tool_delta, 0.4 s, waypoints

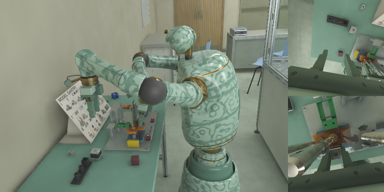R -61 596 1119, -21 98 3, 16 1 99, 27. L -231 407 879, -1 100 0, 15 0 99, 46. Base. Camera 704, -3 37 93, 100 8 0

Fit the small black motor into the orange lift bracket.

R499501507500500500491 L500500500500499500500 B500500500
